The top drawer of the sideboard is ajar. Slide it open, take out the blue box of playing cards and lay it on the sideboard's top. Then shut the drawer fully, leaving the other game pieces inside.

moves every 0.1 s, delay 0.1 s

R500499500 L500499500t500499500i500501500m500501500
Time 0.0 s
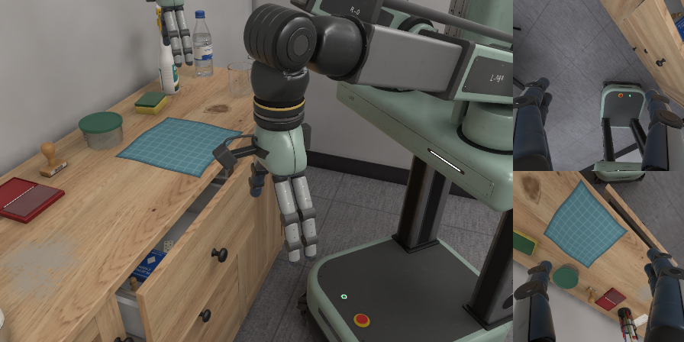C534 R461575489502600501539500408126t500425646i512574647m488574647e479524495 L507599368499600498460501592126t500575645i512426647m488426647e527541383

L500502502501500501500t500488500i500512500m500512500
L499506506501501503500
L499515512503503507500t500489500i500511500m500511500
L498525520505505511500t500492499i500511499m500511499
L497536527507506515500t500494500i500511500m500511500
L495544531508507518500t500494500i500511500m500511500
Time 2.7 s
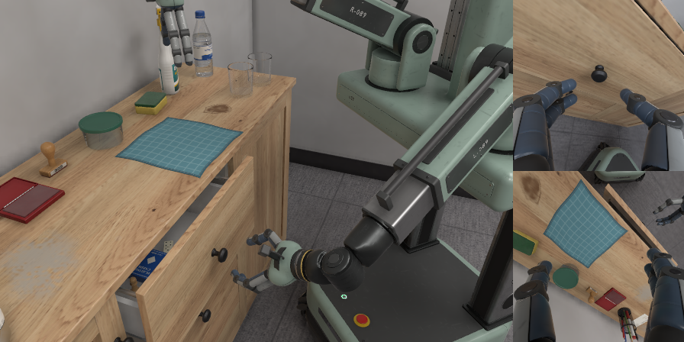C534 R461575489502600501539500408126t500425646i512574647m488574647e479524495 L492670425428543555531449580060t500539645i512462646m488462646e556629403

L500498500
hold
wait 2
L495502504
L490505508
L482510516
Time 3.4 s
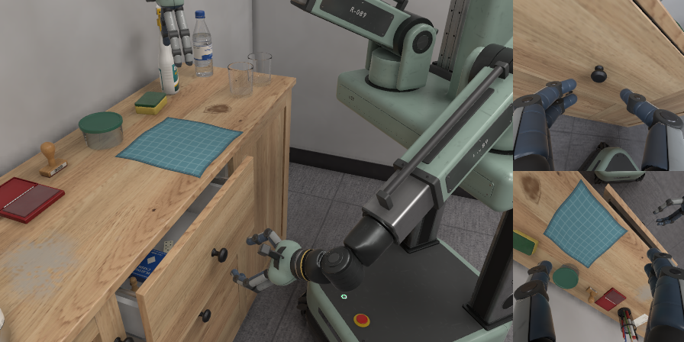C534 R461575489502600501539500408126t500425646i512574647m488574647e479524495 L492670426428543555531449580060t500539645i512462646m488462646e555629403

L476513521
L474515522
L476514520
L482511515
L487507511
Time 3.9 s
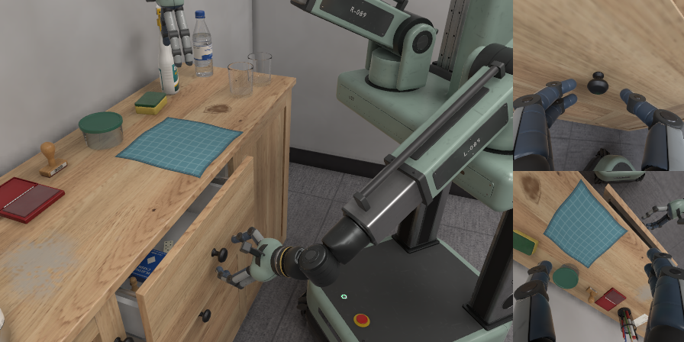C534 R461575489502600501539500408126t500425646i512574647m488574647e479524495 L482675434428543555531449580060t500539645i512462646m488462646e547634408

hold
L497501503
hold
hold
hold
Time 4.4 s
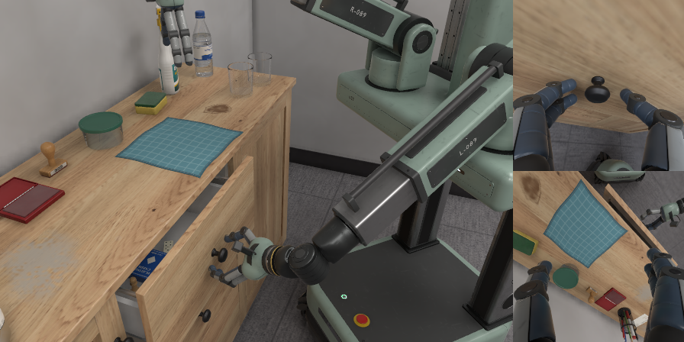C534 R461575489502600501539500408126t500425646i512574647m488574647e479524495 L479677437428543555531449580060t500539645i512462646m488462646e544636411

Lt500488500i500512500m500512500
hold
Lt500488500i500512500m500512500
Lt500488500i500512500m500512500
Lt500488500i500512500m500512500
Lt500488500i500512500m500512500
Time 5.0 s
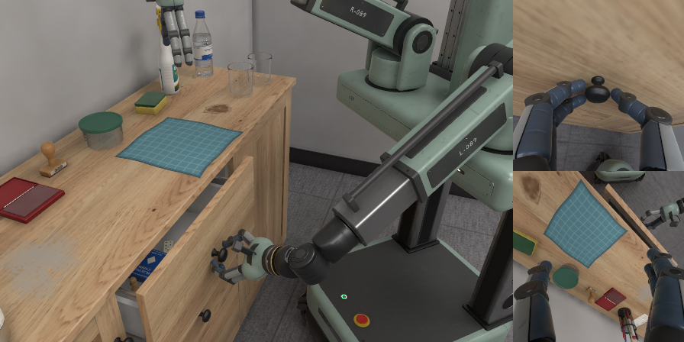C534 R461575489502600501539500408126t500425646i512574647m488574647e479524495 L479677436428543555531449580030t500524646i512477647m488477647e544636411

Lt500495498i500503499m500502499
Lt500483492i500512495m500511495
Lt500472485i500521490m500520491
Lt500469483i500524489m500522490
Lt500469483i500525489m500524489
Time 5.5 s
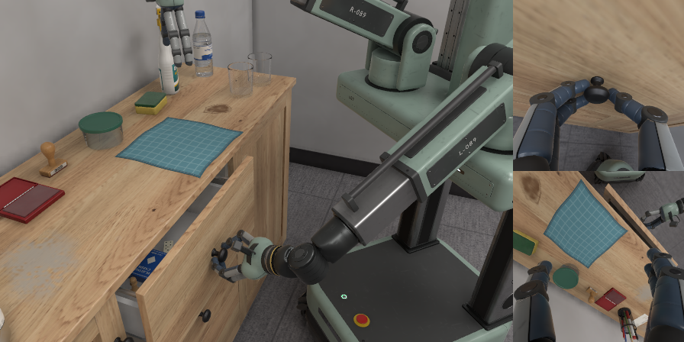C534 R461575489502600501539500408126t500425646i512574647m488574647e479524495 L479677437428543555531449580022t500520645i512480646m488481646e544636411

R501499500 Lm500524490
L503498496t500470484i500524490
L507498495
L514498492
L524498488
L535498484
L545499480
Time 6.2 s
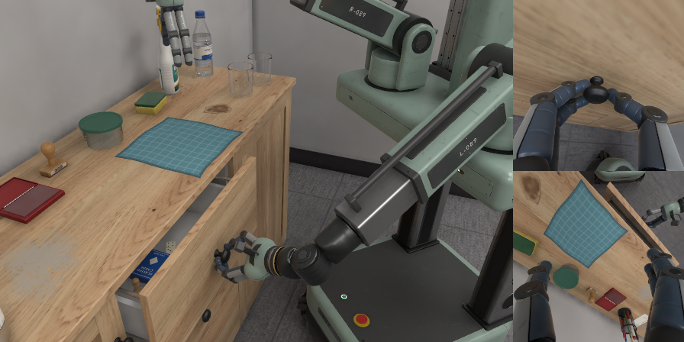C534 R461575490502600501539500408126t500425646i512574647m488574647e479524495 L481677436428543555532450580021t500519644i512481646m488481646e546636410

L553499476
L559498474
L562498473
L563498473
L563498473
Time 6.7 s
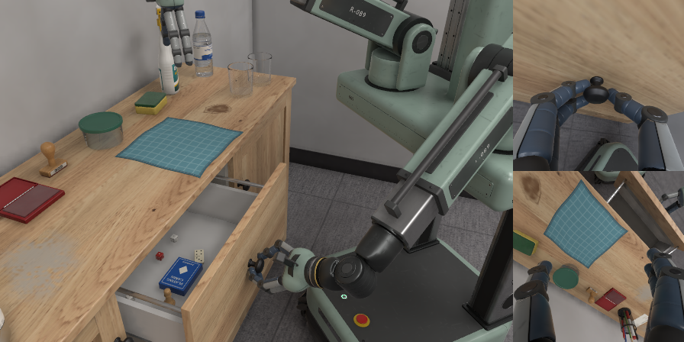C534 R461575490502600501539500408126t500425646i512574647m488574647e479524495 L502677427428543555532450580021t500519644i512481646m488481646e564635404

L562498473
L561498474
L559498475
L553498477
L545498480
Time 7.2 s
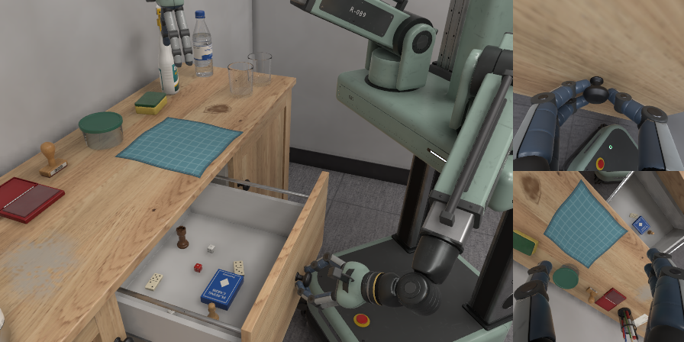C534 R461575490502600501539500408126t500425646i512574647m488574647e479524495 L527677417428543555532450580021t500519644i512481646m488481646e584634397

L535498484
L526498488
L517498492
hold
hold
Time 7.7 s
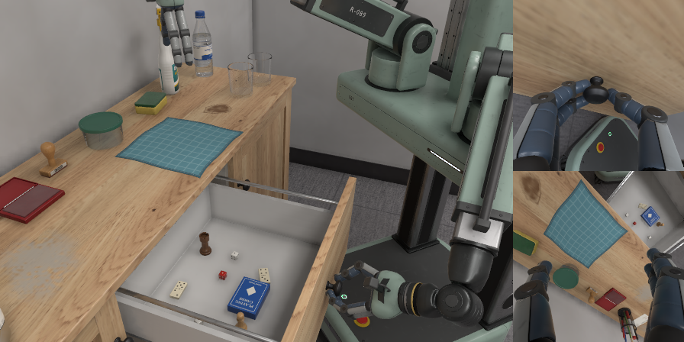C534 R461575490502600501539500408126t500425646i512574647m488574647e479524495 L540677412428543555532450580021t500519644i512481646m488481646e595634393

hold
R503503496500499500500t500505500i500494500m500494500
R506508492500497500500t500512500i500488500m500488500
R512517483499494501500
R518525475499491501500t500510499i500490499m500490499
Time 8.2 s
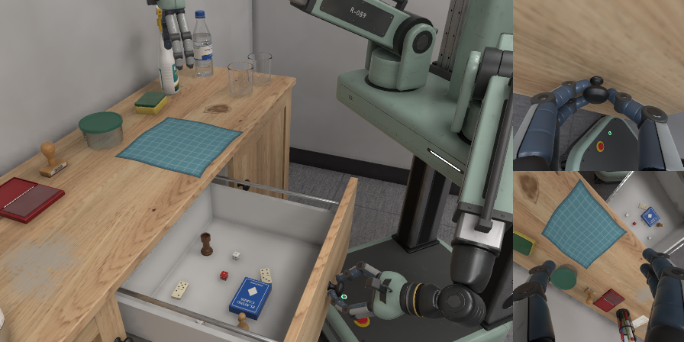C534 R462577488502600501540500409115t500433646i512565647m488565647e480525494 L541677412428543555532450580021t500519644i512481646m488481646e595634393

R523533466499488501500t500507500i500490500m500490500
R526539460499486501500t500506500i500496500m500496500
R529542457499485501500t500506500i500495500m500495500
R530544458499484501500t500498500
R530544459498485501500t500509501i500487500m500487500
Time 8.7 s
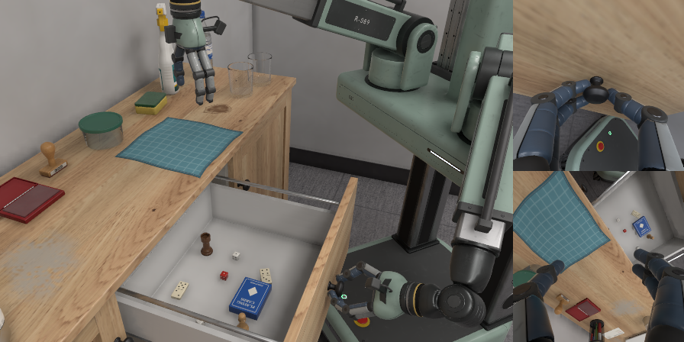C534 R472592473500600500557500418094t500444646i512555647m488555647e489538483 L541677412428543555532450580021t500519644i512481646m488481646e595634393

R529545460498485501500t500502500i500499500m500499500
R529545461498485501500t500506500i500496500m500496500
R530545461498484502500t500499499i500505500m500505500
R531545460498484502500i500503500m500503500
R531545458498485501500
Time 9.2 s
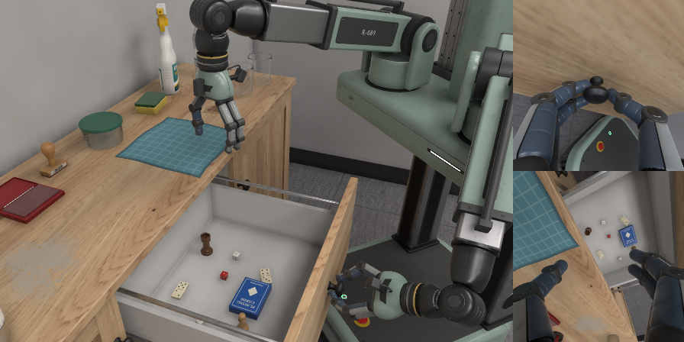C534 R483613456499600497575499434086t500447646i512551647m488551647e501555471 L541677412428543555532450580021t500519644i512481646m488481646e595634393

R530544458499485501500
R529544458499485501500
R529545460498485501500
R528546461498486501500
R523547466498488501500
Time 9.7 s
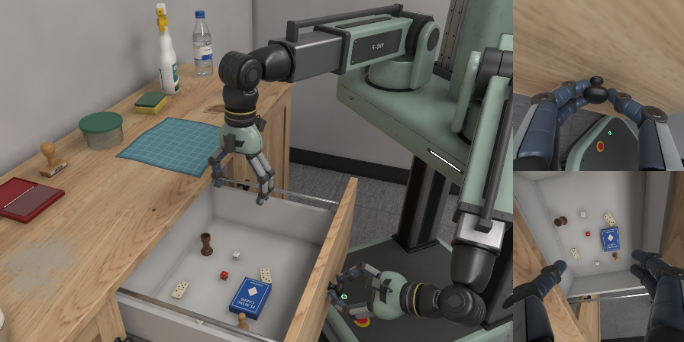C534 R495633438498600495588500452089t500446646i512553647m488553647e513571457 L541677412428543555532450580021t500519644i512481646m488481646e595634393

R518549472499490501500
R511553480499493500500
R506554487
R502551492
R500545496
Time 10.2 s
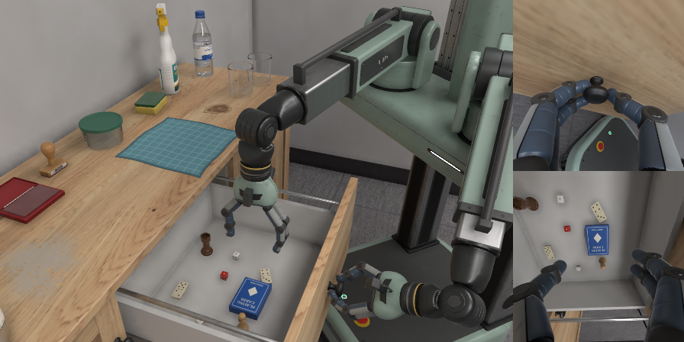C534 R501656428498600494593500463089t500446646i512553647m488553647e518590448 L541677412428543555532450580020t500519644i512481646m488481646e595634393

R499533498
R499522499
hold
hold
R500500500
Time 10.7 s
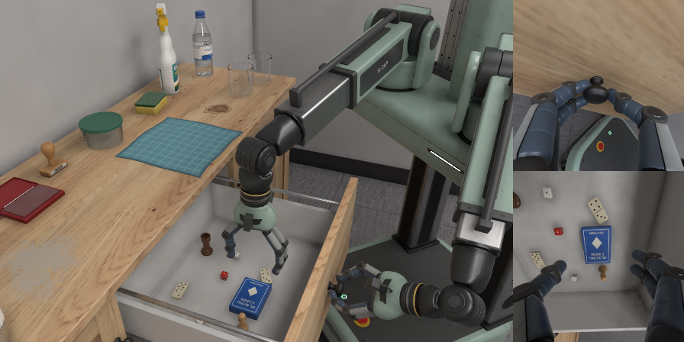C534 R500668427498600494593500463089t500446646i512553647m488553647e517602447 L541677412428543555532450580020t500519644i512481646m488481646e595634393

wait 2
R500505499
R499512498
R497524497
R495534496
R495540495
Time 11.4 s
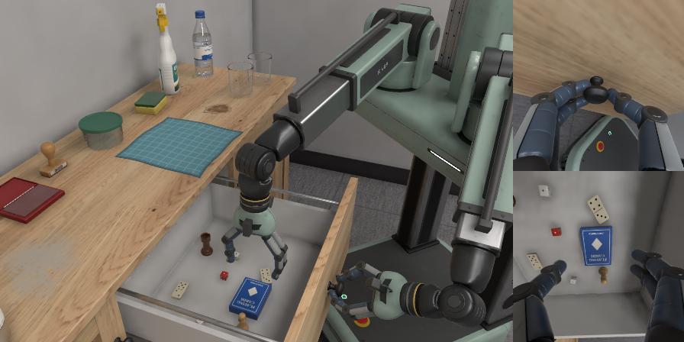C534 R500674426498600494593500463089t500446646i512553647m488553647e516608445 L541677412428543555532450580020t500519644i512481646m488481646e595634393

R496541494
R498536495
R499530497
R499520498
R500513499
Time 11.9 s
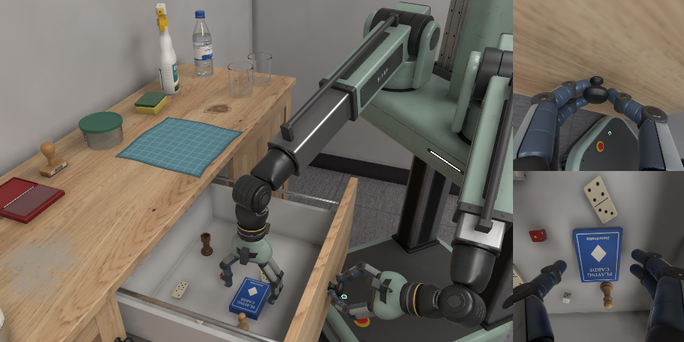C534 R498689424498600494593499463089t500446646i512553647m488553647e514619443 L541677412428543555532450580020t500519644i512481646m488481646e595634393

hold
R500502500
hold
hold
hold
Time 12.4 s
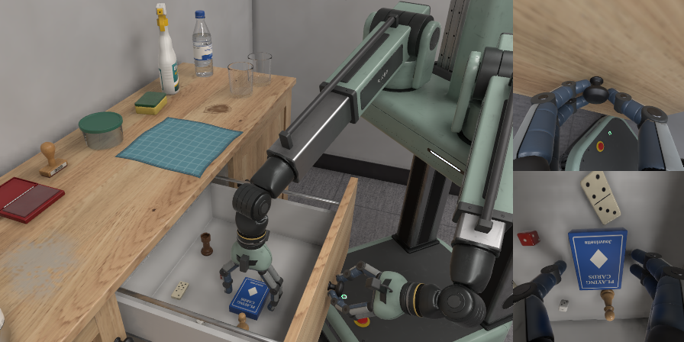C534 R498692424498600494593500463089t500446646i512553647m488553647e514622443 L541678412428543555532450580020t500519644i512481646m488481646e595634393

hold
hold
R501498500
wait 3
Rt500508500i500495500m500495500
Rt500514500i500489500m500489500
Ri500489500m500489500
Rt500507500i500489500m500489500
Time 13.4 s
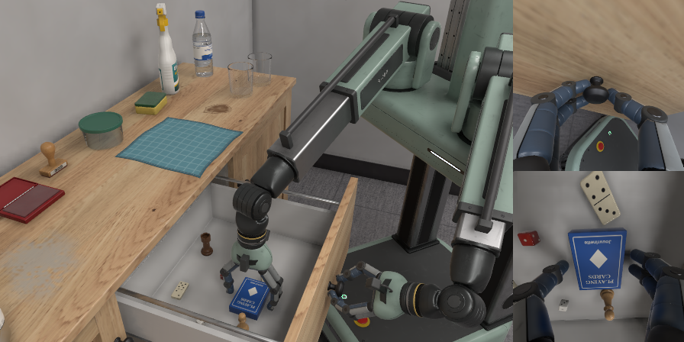C534 R498692424498600494593500463079t500452646i512549647m488549647e514622443 L541678412428543555532450580020t500519644i512481646m488481646e595634393

Rt500503500i500488500m500488500
Rt500502500i500488500m500488500
Rt500499500i500500499m500500499
Rt500509499i500498499m500498499
Rt500519497i500493498m500493498
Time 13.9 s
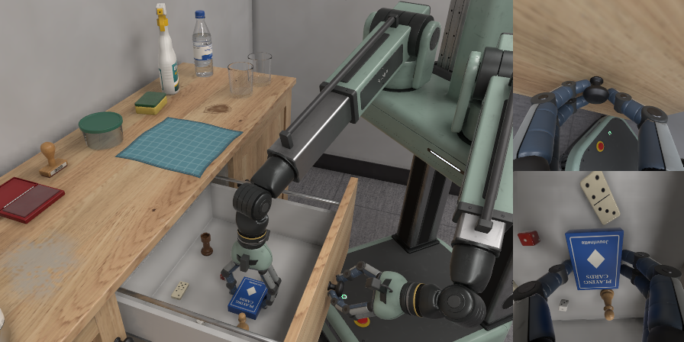C534 R498692424498600494593500463063t500457646i512537647m488537647e514622443 L541678412428543555532450580020t500519644i512481646m488481646e595634393

Rt500523496i500487498m500487498
Rt500520496i500485498m500485498
Rt500521496i500482497m500482497
R500498500
R500495500
R499491501
R500483501
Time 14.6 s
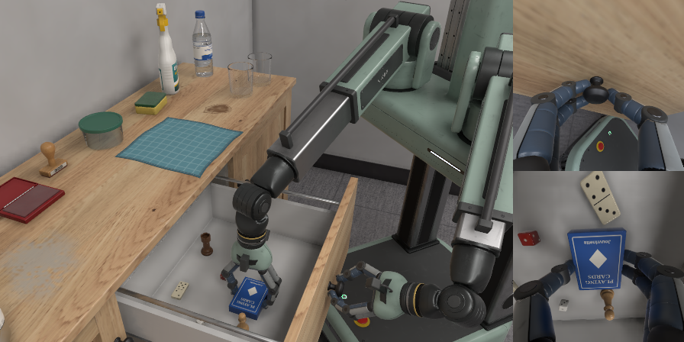C534 R498692424498600494593499463060t500461645i512538646m488538646e514622443 L541678411428543555532450580020t500519644i512481646m488481646e595634393

R500474501
R500463501
R500454502
R500445502
R500439503
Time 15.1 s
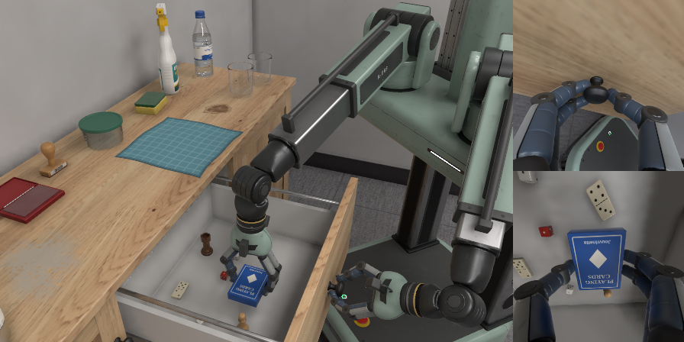C534 R498678424498600494593500463060t500461645i512538646m488538646e515608444 L541678411428543555532450580020t500519644i512481646m488481646e595634393

R500435505
R498432506
R496432508
R494434509
R491437510
